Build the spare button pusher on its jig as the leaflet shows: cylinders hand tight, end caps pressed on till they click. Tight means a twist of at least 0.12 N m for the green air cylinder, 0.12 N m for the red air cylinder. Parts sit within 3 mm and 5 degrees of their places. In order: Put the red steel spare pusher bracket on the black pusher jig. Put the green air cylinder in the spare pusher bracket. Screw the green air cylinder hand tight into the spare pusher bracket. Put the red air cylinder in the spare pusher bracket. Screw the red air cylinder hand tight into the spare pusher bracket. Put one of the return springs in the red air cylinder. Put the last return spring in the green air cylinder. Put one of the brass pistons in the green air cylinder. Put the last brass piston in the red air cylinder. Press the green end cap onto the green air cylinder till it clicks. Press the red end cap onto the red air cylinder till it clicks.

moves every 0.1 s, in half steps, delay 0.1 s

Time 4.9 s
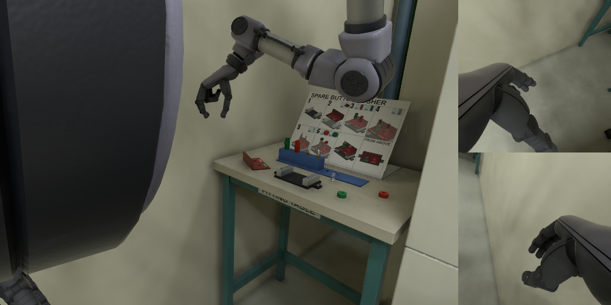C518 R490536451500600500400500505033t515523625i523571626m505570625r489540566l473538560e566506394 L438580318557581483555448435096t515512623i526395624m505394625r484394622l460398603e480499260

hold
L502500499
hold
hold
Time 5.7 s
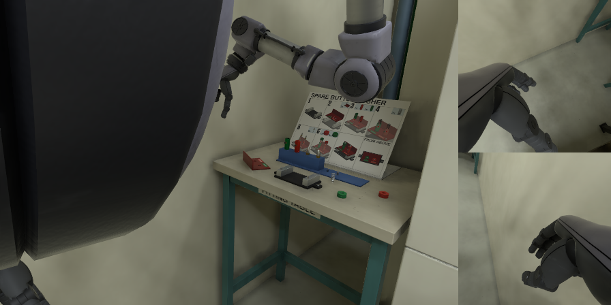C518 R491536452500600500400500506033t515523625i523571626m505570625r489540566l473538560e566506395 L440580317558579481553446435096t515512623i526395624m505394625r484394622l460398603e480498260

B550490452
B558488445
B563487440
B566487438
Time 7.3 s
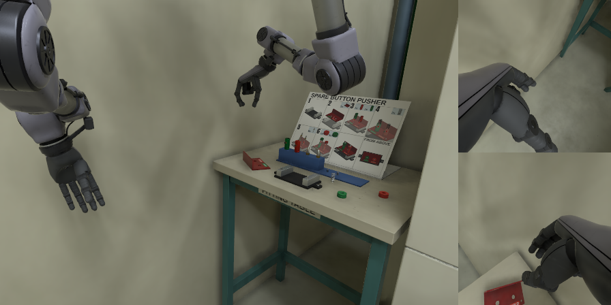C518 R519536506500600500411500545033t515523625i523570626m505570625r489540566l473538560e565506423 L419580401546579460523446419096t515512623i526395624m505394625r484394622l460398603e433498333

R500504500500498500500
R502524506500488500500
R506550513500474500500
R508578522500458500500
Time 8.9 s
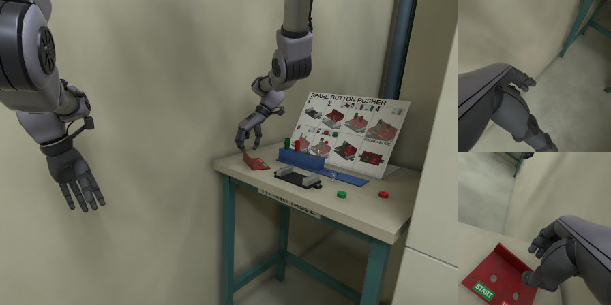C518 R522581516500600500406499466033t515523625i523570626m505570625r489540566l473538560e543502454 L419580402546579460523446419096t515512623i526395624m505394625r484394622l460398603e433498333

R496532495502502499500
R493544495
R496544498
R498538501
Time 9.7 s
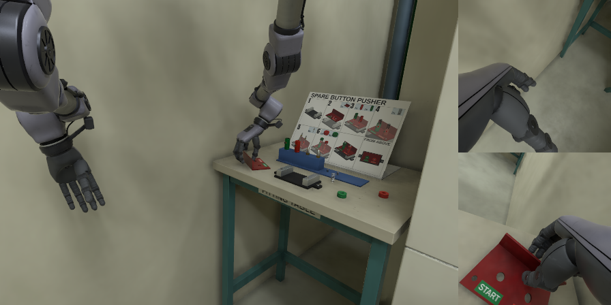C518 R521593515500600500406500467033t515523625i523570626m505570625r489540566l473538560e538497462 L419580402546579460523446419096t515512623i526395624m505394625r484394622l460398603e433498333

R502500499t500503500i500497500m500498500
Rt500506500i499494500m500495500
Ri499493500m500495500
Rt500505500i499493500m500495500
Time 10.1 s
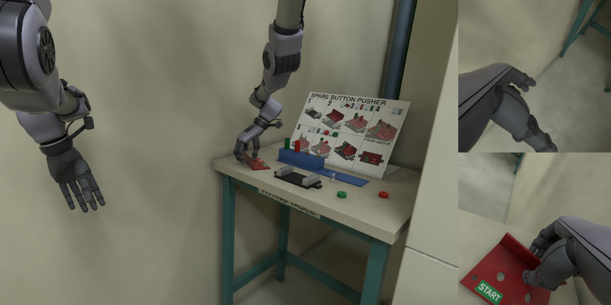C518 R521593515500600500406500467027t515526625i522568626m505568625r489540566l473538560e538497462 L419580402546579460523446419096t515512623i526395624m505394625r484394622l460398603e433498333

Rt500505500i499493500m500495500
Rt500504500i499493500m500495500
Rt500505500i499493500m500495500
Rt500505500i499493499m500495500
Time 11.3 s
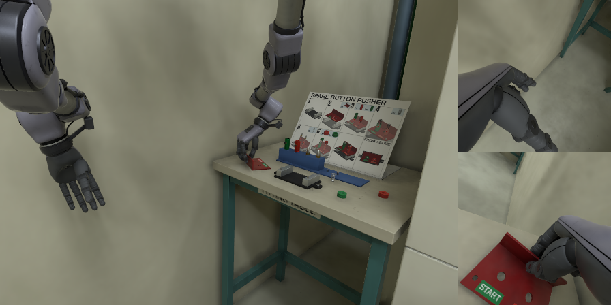C518 R521593515500600500406500467000t515540624i521553626m505552624r489540564l473538558e538497462 L419580402546579460523446419096t515512623i526395624m505394625r484394622l460398603e433498333

R500482503502506499500l500500498
R501466502500516497500r500500497l500500498
R507454496500534497500r500501497l500500498
R510450494500548497500
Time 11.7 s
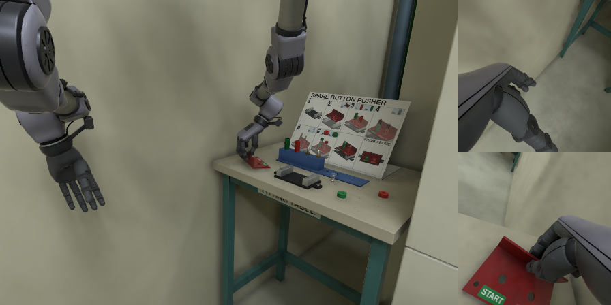C518 R521590515501600501404501472000t514539624i521552625m505552624r489540560l473538555e540501456 L419580402546579460523446419096t515512623i526395624m505394625r484394622l460398603e433498333

R517448489502556499500t508539477i498477488m500483490r500501497l500501498
R518454485502556499500
R527462480500558497500
R535474476499560498500r500501499l500501498
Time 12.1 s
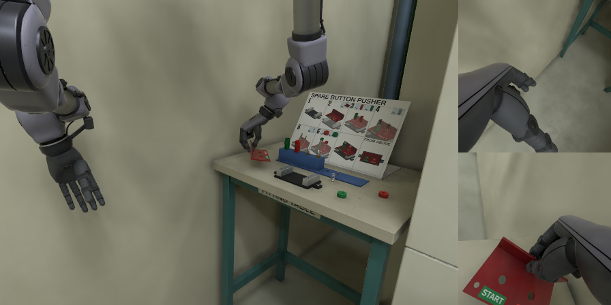C518 R524580513503600500400503508000t514539624i521552625m505552624r488542557l473539553e552507438 L419580402546579460523446419096t515512623i526395624m505394625r484394622l460398603e433498333

R539482475500558500500
R541488474500558497500
R541492474499556498500
R541494471499558498500
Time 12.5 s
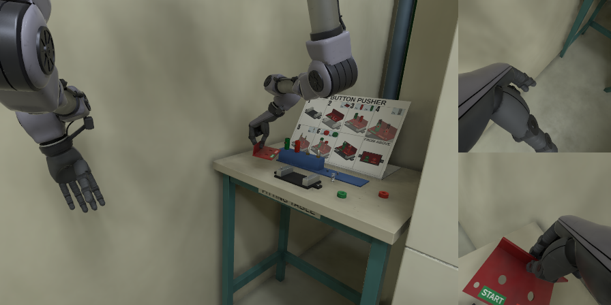C518 R532576507504600498412504548000t514539624i521552625m505552624r488543556l472539551e562507422 L419580401546579460523446419096t515512623i526395624m505394625r484394622l460398603e433498333

R542496472499558498500
R539496472499558498500
R541496474497558497500
R542496472497558497500
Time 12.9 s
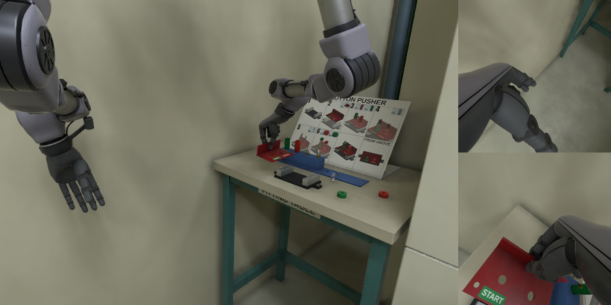C518 R540576501503600496439505579000t514539624i521552625m505552624r488543556l472539551e567505408 L419580401546579460523446419096t515512623i526395624m505394625r484394622l460398603e433498333

R543496474499558498500
R542494472499558498500
R543494474496558498500i498476488m500484491l500501500
R545496473496558498500
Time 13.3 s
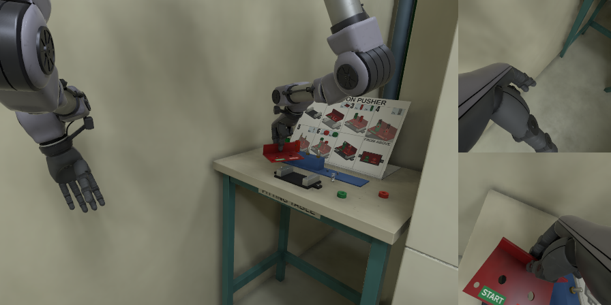C518 R549575496501600494476506597000t514539624i521552625m505552624r488543556l472539551e569504398 L419580401546579460523446419096t515512623i526395624m505394625r484394622l460398603e433498333

R544496471496558498500
R542496470497558500500
R542494472497558500500t509540476
R547496471497558500500
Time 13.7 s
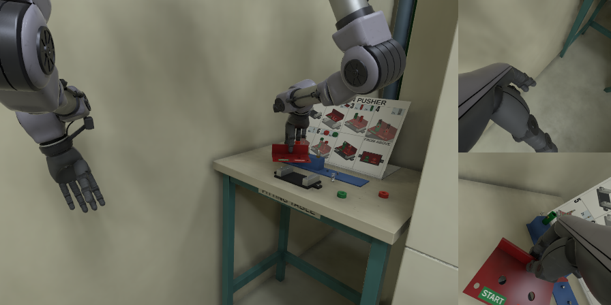C518 R557574490497600492517509598000t514539624i521552626m505552624r488543556l472540551e569502392 L419580401546579460523446419096t515512623i526395624m505394625r484394622l460398603e433498333

R546498474497558500500
R545502473497556500500
R531514481497544500500
R519526489497532500500
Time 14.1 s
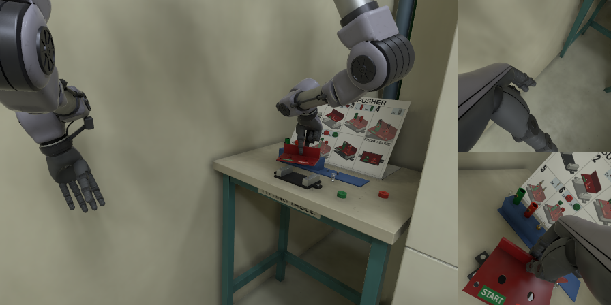C518 R566574484493599492554510584000t514539624i521552626m505552624r488543556l472540551e571500389 L419580401546579460523446419096t515512623i526395624m505394625r484394622l460398603e433498333

R507520496498518501500
R502506499
hold
R500498500
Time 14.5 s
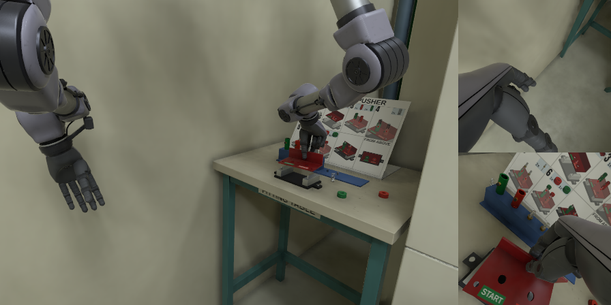C518 R569578482492599493566511574000t514539624i521552626m505552624r488543556l472540551e569501390 L419580402546579460523446419096t515512623i526395624m505394625r484394622l460398603e433498333

R498498501
R500506503500508500500
R500514503501514502500
R500518503501516502500i498475487m500485492
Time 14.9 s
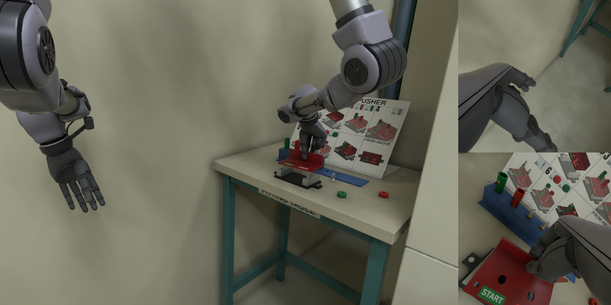C518 R569579482492599493569511572000t514539624i521552626m505552624r488543556l472540551e568502390 L419580401546579460523446419096t515512623i526395624m505394625r484394622l460398603e433498333

R501516502501514502500
R501512502
R500508500
R500506500
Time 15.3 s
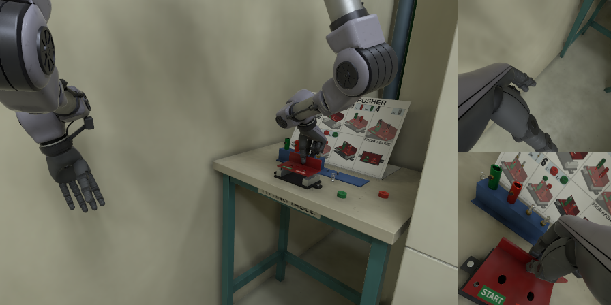C518 R569582483491599495574510567000t514539624i521552626m505552625r488543556l472540551e565503392 L419580401546579460523446419096t515512623i526395624m505394625r484394622l460398603e433498333

R500506500
hold
hold
hold
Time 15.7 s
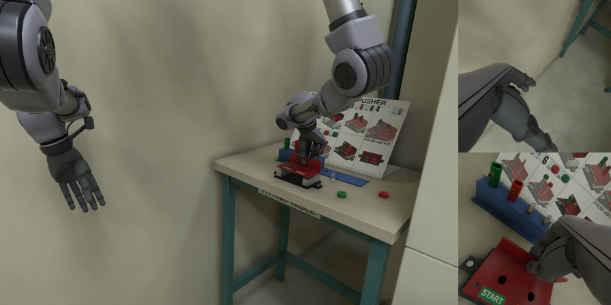C518 R569584483491599495574510567000t514539624i521552626m505552625r488543556l472540551e564504392 L419580402546579460523446419096t515512623i526395624m505394625r484394622l460398603e433498333

R500502500
hold
R500502500
R500500500500502500500
R500500500
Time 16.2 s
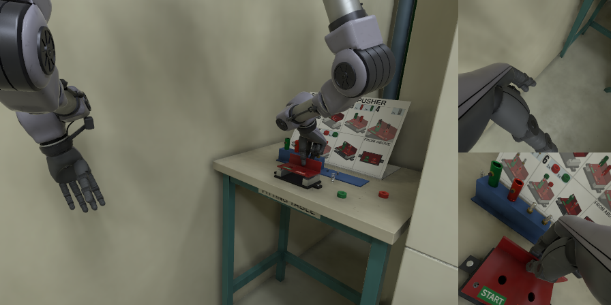C518 R569584483490599495574511567000t514539624i521552626m505552625r488543556l472540551e564504392 L419580402546579460523446419096t515512623i526395624m505394625r484394622l460398603e433498333

R500500500
hold
hold
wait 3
R500496500
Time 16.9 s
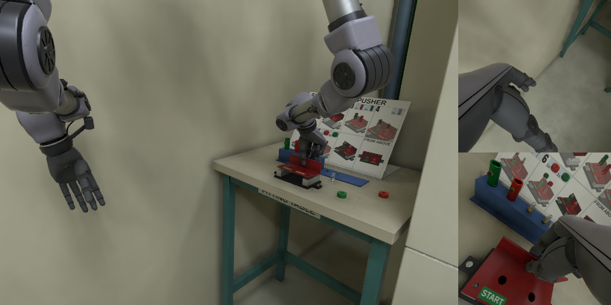C518 R569584483491599495574510566000t514539624i521552626m505552625r488543556l472540551e564504393 L419580402546579460523446419096t515512623i526395624m505394625r484394622l460398603e433498333

hold
R500496500
R500496500
hold
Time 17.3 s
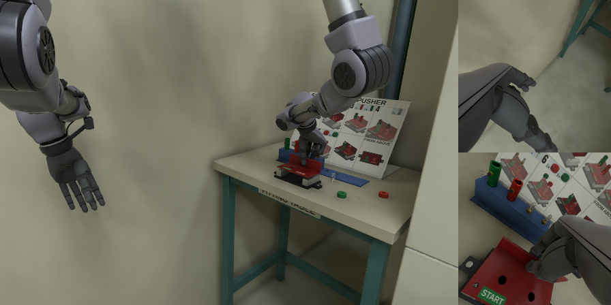C518 R569584483491599495574510566000t514539624i521552626m505552625r488543556l472540551e564504393 L419580402546579460523446419096t515512623i526395624m505394625r484394622l460398603e433498333

hold
hold
R500500500
R501504502
R501506502
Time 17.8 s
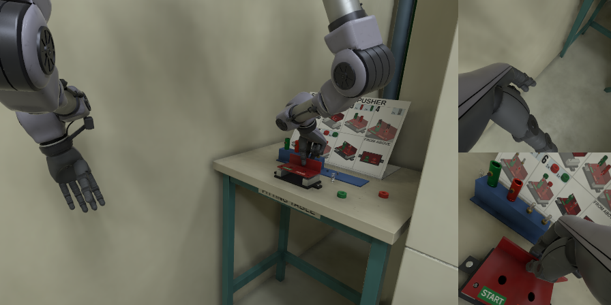C518 R569584483491599495574510566000t514539624i521552626m505552625r488543556l472540551e564504392 L419580402546579460523446419096t515512623i526395624m505394625r484394622l460398603e433498333

R501508502
R500508500i498474486m500485492
R500508500498500501500
R500498500
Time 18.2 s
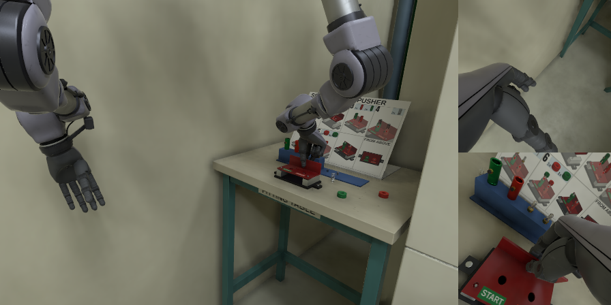C518 R569586483491599495574510566000t514539624i521552626m505552625r488543556l472540551e564504393 L419580401546579460523446419096t515512623i526395624m505394625r484394622l460398603e433497333

hold
R500498500500500500500
hold
hold
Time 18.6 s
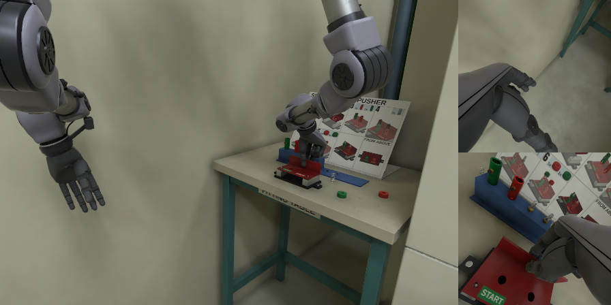C518 R569585483491599495574511566000t514539624i521552626m505552625r488543556l472540551e564504393 L419580402546579460523446419096t515512623i526395624m505394625r484394622l460398603e433498333

hold
R500500497t506528487i499483492m500491495
Rt501507498i500496499m500498499
Rt500499500i500501500m500501500
hold
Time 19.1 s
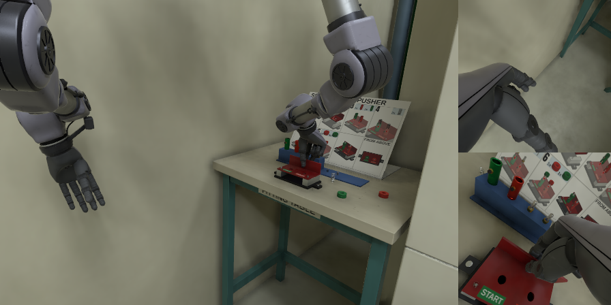C518 R569585483491599495574511566000t515538624i521553626m505553625r488543556l472540551e564504393 L419580402546579460523446419096t515512623i526395624m505394625r484394622l460398603e433498333

Rm500501500
Rt500500499i500501500
Rt500497500i500503500m500503500
Rt500493500i501513501m500508500r500499504l500499503
Rt500490500i501512499m500511500r500498506l500499504
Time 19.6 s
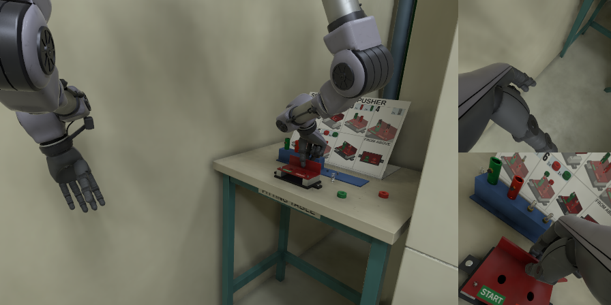C518 R569585483490599495574511566004t514536624i521555626m505555625r488543556l472540551e564504393 L419580402546579460523446419096t515512623i526395624m505394625r484394622l460398603e433498333

Rt500490500i501511499m500511500r500497507l500499504
Rt500492500i501506499m500509500r500499505l500499504
Rt500497500m500505500r500500504l500499504
Rl500499503
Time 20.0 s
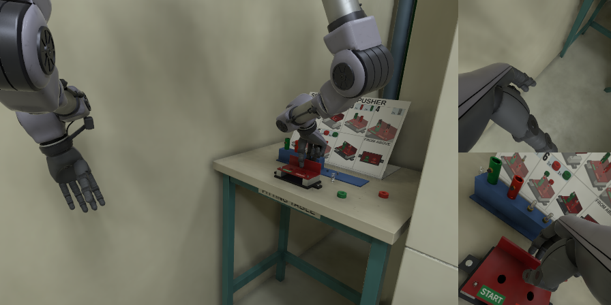C518 R569585483490599495574511566029t514525624i522569625m505568625r489540563l473539556e564504393 L419580402546579460523446419096t515512623i526395624m505394625r484394622l460398603e433498333

Rl500499502
hold
hold
R500484500t501497500i500503500m500503500
R498462504
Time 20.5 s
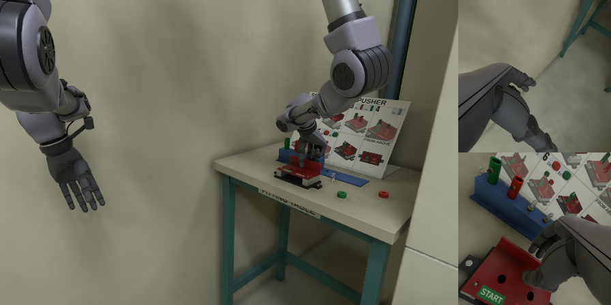C518 R569585483490599495574511566032t514524624i523570625m505570625r489540566l473538559e564504393 L419580402546579460523446419096t515512623i526395624m505394625r484394622l460398603e433498333

R496438517t500497500
R490428535
R482446562
R474470584
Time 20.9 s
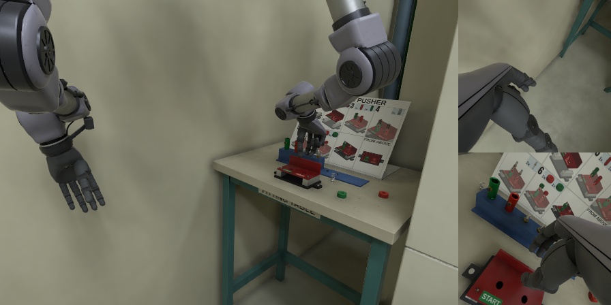C518 R568575486490599495574511566037t515521624i523573625m505573625r489540566l473538559e567503393 L419580401546579460523446419096t515512623i526395624m505394625r484394622l460398603e433498333

R473490580
R481498555
R490502529
hold
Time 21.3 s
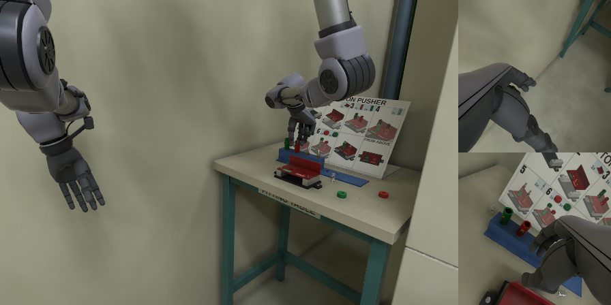C518 R564571501490599494574511566038t515520624i523573625m505573625r489540566l473538559e561507406 L419580402546579460523446419096t515512623i526395624m505394625r484394622l460398603e433498333

hold
hold
B497503496
B489512485
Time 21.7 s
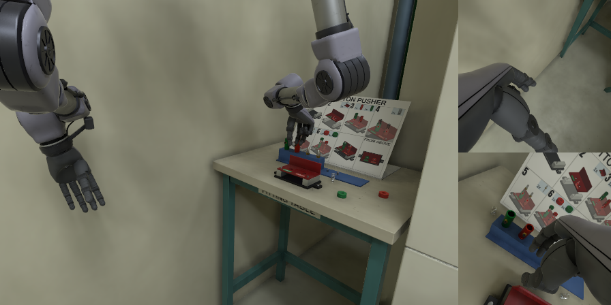C518 R563571502490599494574511566038t515520624i523573625m505573625r489540566l473538559e561508407 L419580402546579460523446419096t515512623i526395624m505394625r484394622l460398603e433498333

B478525470
R498502494 B469535458
B465538454
B468535458
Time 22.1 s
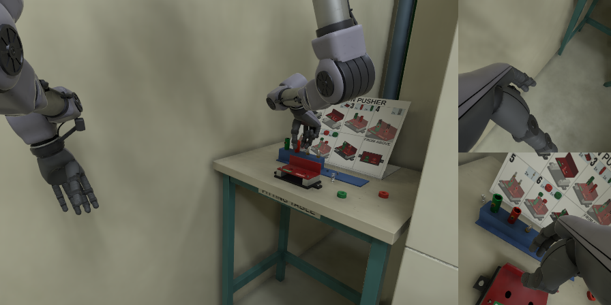C518 R565571486490599495579511561038t515520624i523573625m505573625r489540566l473538559e556508392 L414580397543579456517446418096t515512623i526395624m505394625r484394622l460398603e423498327

B477525469
B489513484
hold
hold
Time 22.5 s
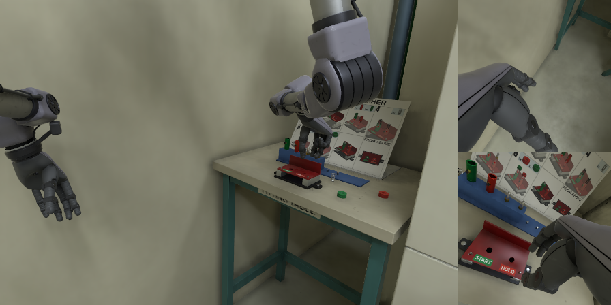C518 R566571465489599496584511553038t515520624i523573625m505573625r489540566l473538559e548508372 L407580389538579453510445417096t515512623i526395624m505394625r484394622l460398603e410498320

hold
hold
hold
hold
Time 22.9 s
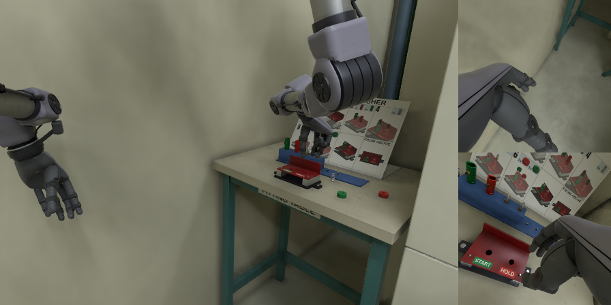C518 R566571466490599496584511553038t515520624i523573625m505573625r489540566l473538559e548508373 L408580390539579453510446417096t515512623i526395624m505394625r484394622l460398603e410498321

R498498523502490499500
R496496551500478497500
R493492582502464496500
R492490596502456496500
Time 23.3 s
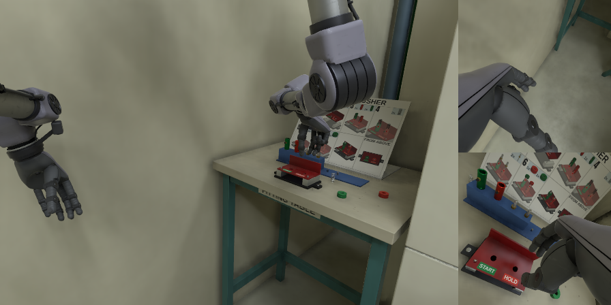C518 R566570473491600495578510561038t515520624i523573625m505573625r489540566l473538559e548508376 L408580390539579453510446417096t515512623i526395624m505394625r484394622l460398603e410498321

R492490603503452497500
R494488604505452496500
R492486606505450496500
R492486606505450496500
